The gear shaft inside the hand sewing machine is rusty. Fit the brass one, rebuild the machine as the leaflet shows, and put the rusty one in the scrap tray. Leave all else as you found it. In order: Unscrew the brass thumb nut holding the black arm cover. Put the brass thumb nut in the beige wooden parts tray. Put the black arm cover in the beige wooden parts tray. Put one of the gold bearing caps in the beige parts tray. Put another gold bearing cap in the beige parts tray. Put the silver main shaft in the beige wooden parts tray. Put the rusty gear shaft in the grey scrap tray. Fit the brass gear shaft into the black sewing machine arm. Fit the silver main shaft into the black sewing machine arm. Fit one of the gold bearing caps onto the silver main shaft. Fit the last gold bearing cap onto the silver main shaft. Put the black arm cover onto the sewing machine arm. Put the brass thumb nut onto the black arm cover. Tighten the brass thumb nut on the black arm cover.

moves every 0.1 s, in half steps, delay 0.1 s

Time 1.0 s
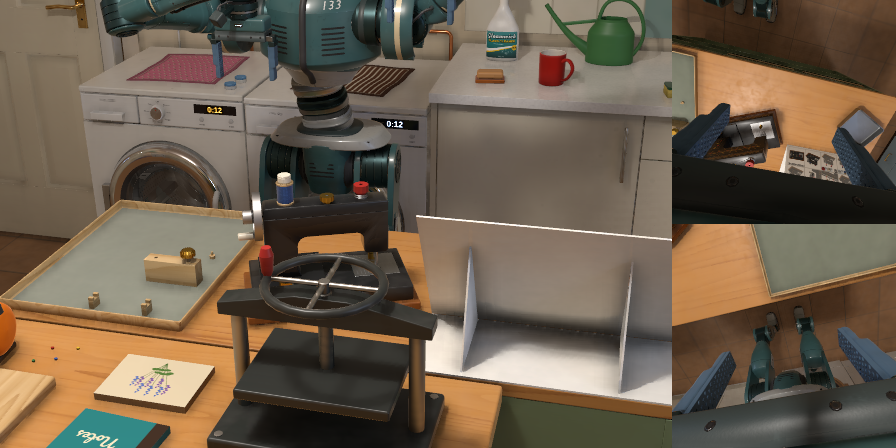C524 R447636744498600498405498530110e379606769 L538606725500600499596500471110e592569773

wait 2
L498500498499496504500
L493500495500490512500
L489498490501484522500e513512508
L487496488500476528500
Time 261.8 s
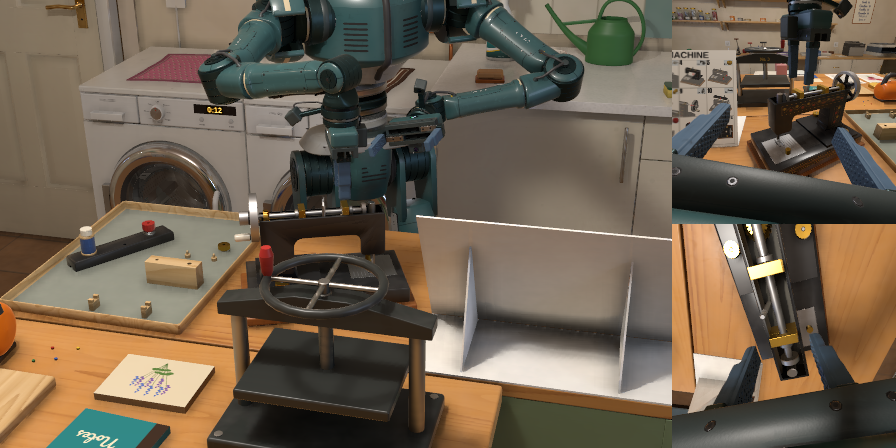C524 R495663652497600502490498599058e440624701 L523662698463507407410523538110e618645760

R452476496500500500504
R458482496
R468488498
R484494500
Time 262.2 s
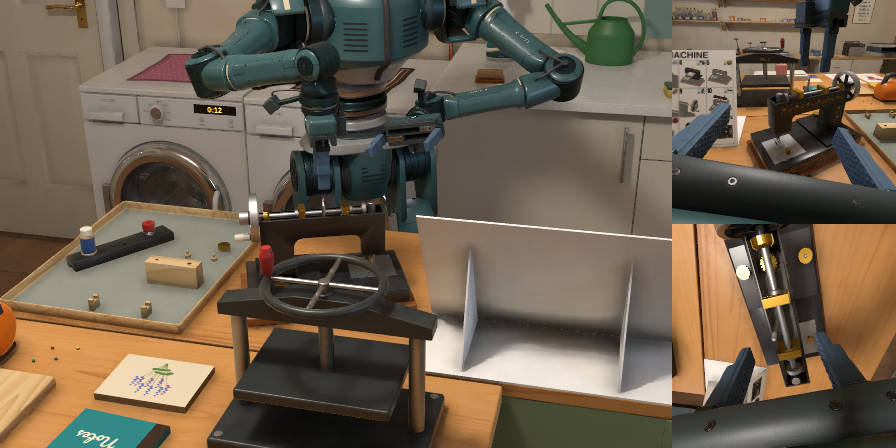C524 R486658652498600501490498599066e434621703 L523662698463507407410523538110e618645760

hold
hold
hold
R496500518500498500500
R489500539500494500500
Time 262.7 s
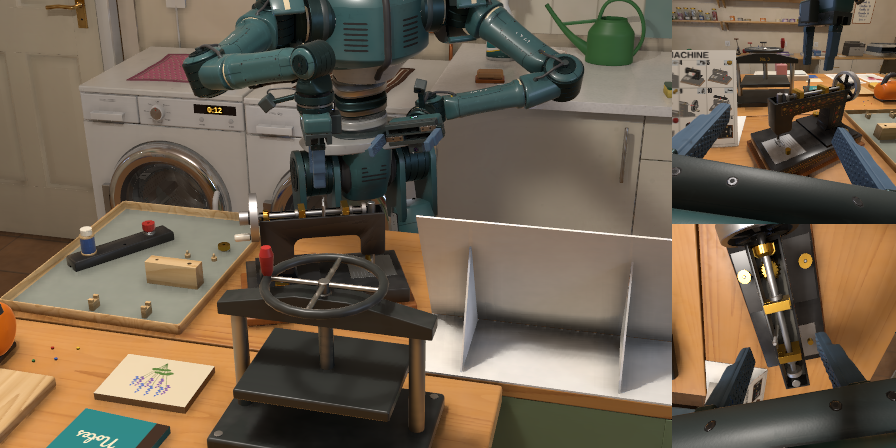C524 R485657652497600502490498599066e433621703 L523662698463507407410523538110e618645760

R482500562500492500500
R476500575500490500500
R462504572500488500500
R446508559502488500500
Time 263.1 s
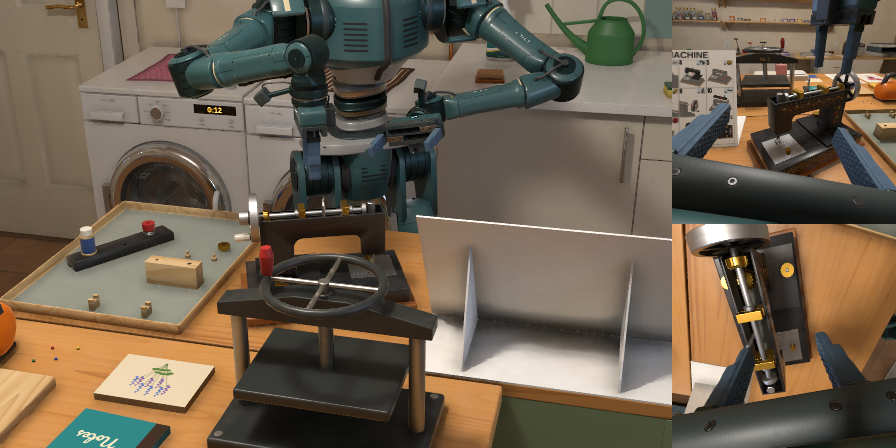C524 R481657664497600501484499599066e423622708 L523662698463507407410523538110e618645760

R431512547502488500500
R420514540502488500500
R418516538502488500500
R421516536500488500500
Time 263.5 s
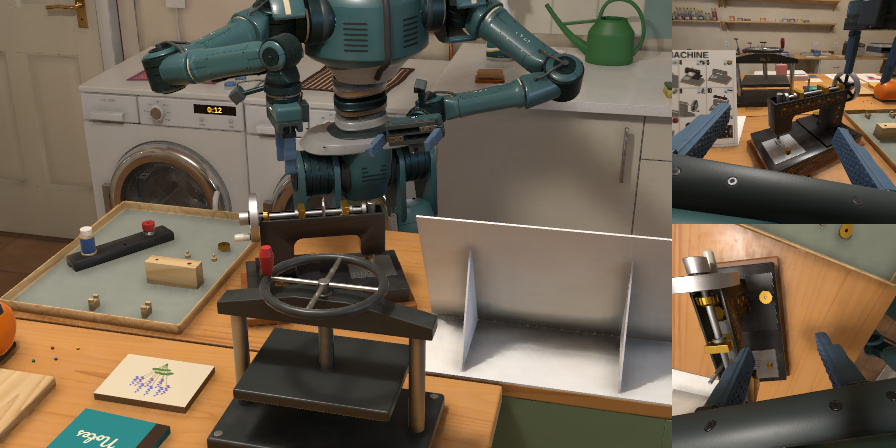C524 R467659674497600501475498597066e408622718 L523662698463507407410523538110e618645760

R418518538500488500500
R416518537502488500500
R418516538502488500500
R420518540500488500500
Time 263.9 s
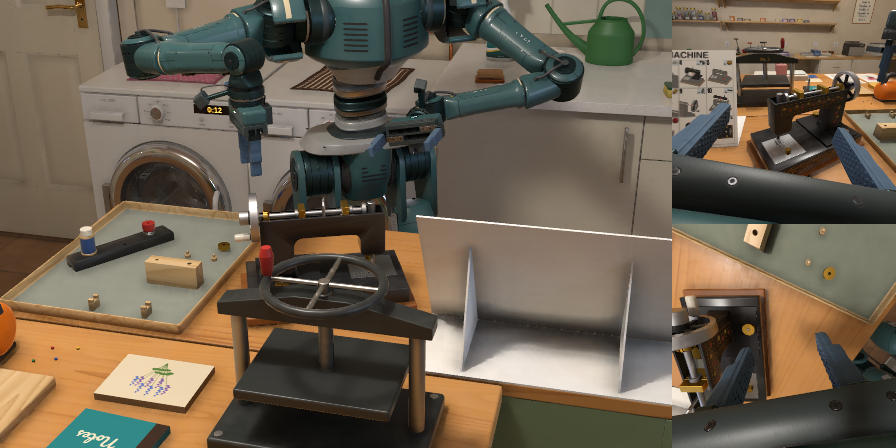C524 R450663682497600501467498594066e395619733 L523662698463507407410523538110e618645760

R419528534500490500500
R420536528500490500500
R418536521500490500500
R419534519500490500500
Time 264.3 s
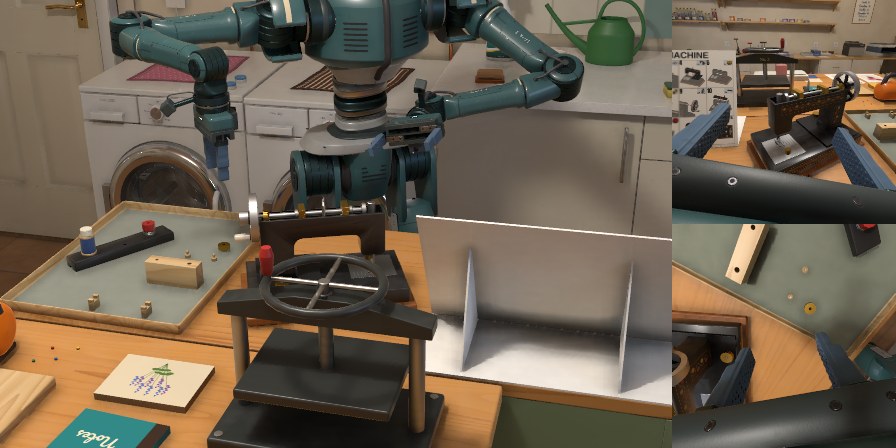C524 R433669690497600500459499591066e387612750 L523662698463507407410523538110e618645760

R421536518500492500500e489482549
R421540520502492500500
R421536520500492500500
R419534519500490502500
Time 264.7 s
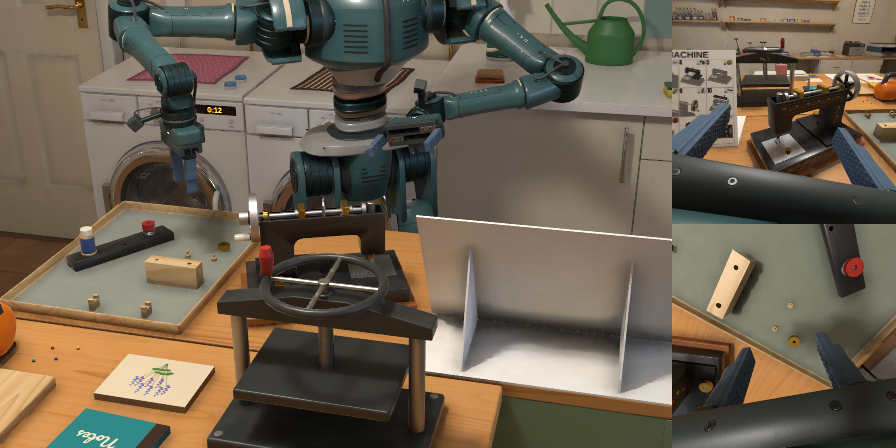C524 R415677694497600501453498588066e384607761 L523662698463507407410523538110e618646760

R421536520500490502500
R423538518500492500500
R423540518500492500500
R425542518500490500500
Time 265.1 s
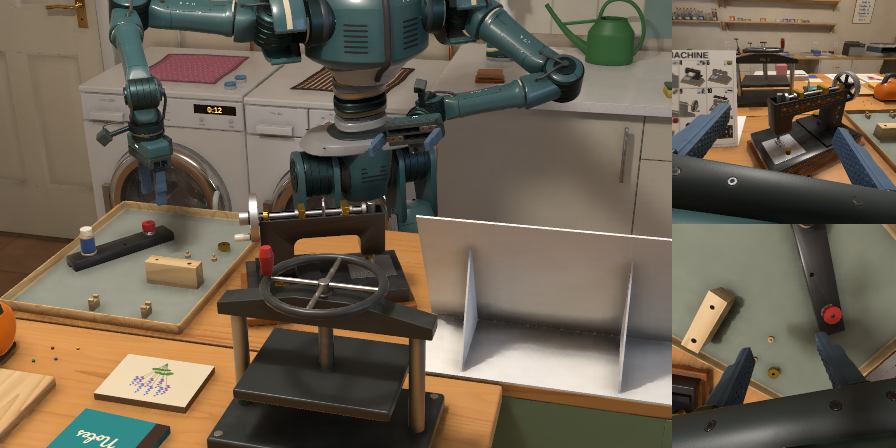C524 R398685698497600500447498585066e384603767 L523662698463507407410523538110e618646760

R427546520500490500500e497506506
R433552519500492502500
R450560515500492502500
R464564513500494500500
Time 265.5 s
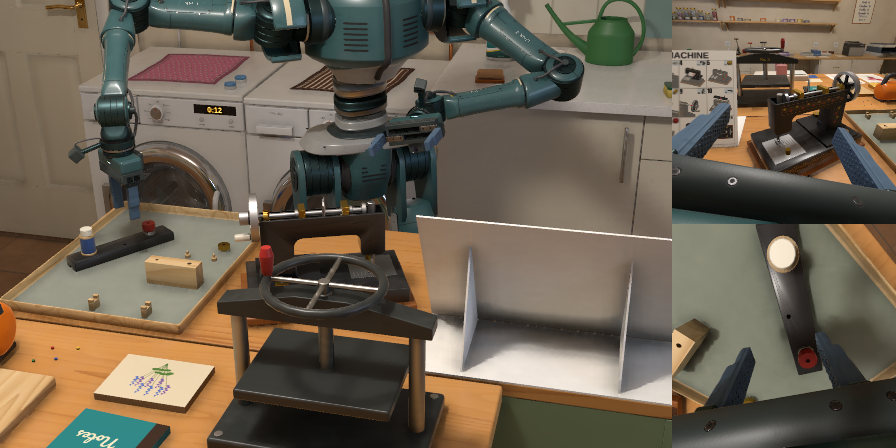C524 R383695702497600500441498581066e383604768 L523662698463507407410523538110e618645760

R481556508
R494542503
R500530500
R498522498
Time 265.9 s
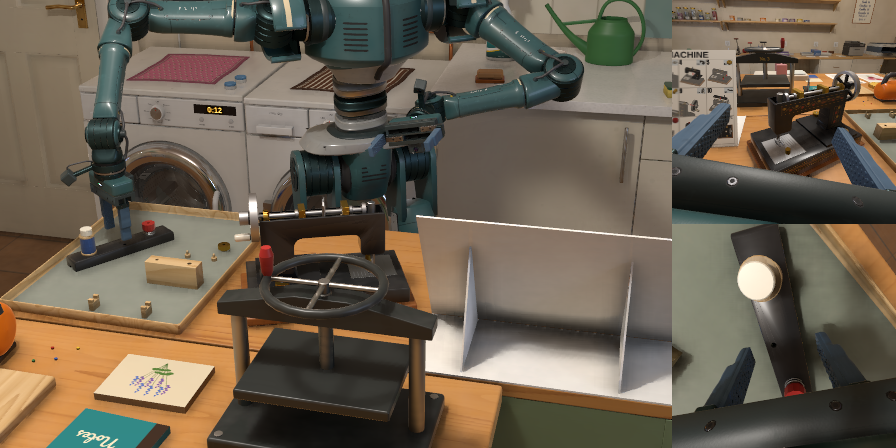C524 R378707704497600500439499579066e384606764 L523662698463507407410523538110e618645760

R500514498
R500504500
hold
hold
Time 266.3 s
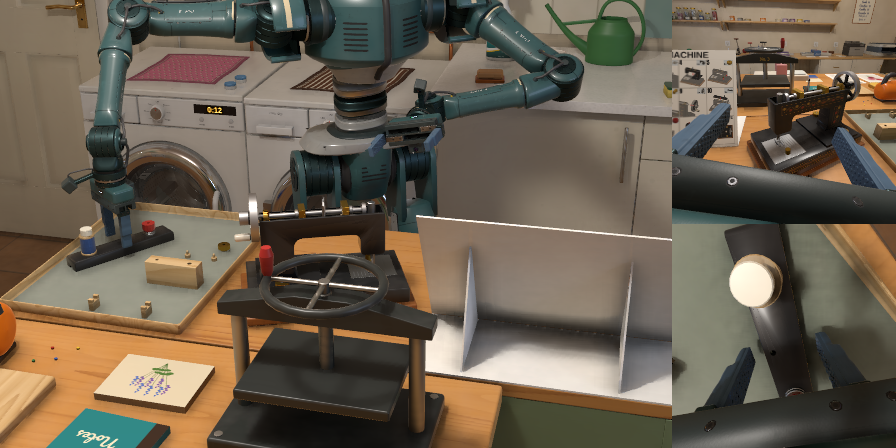C524 R378710704497600500439498579066e384607762 L523662698463507407410523538110e618645760

R500504498500500500503
R500510498500500500494
R500516500
R500518500500500500494
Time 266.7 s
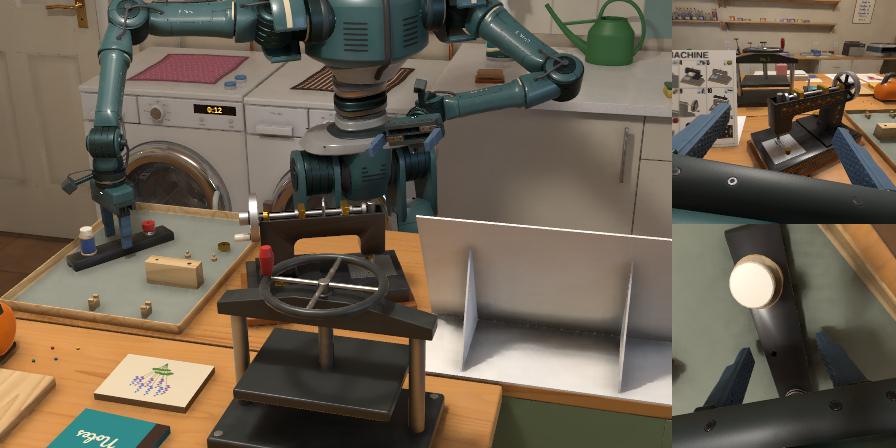C524 R378711704497600500439498579063e384608761 L523662698463507407410523538110e618645760

R500518498
R502516498
R502512500
R500508500
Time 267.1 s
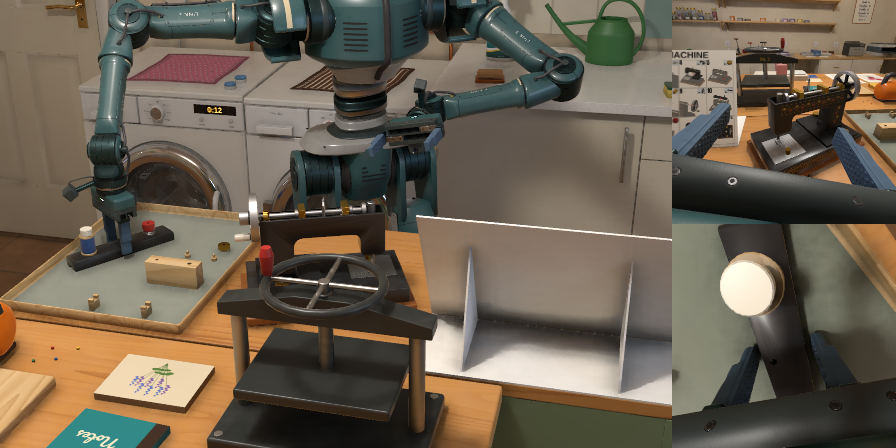C524 R378715703497600500439498579057e384609759 L523662698463507407410523538110e618645760

R500504500
R500502500500500500503
hold
R500500500500500500496
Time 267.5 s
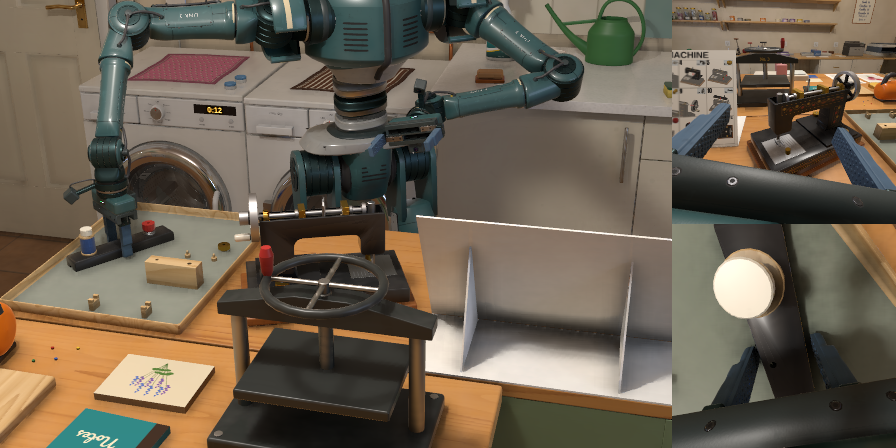C524 R378716703497600500439498579059e384610758 L523662698463507407410523538110e618645760

hold
hold
R500498500500500500460
R500498500500500500460
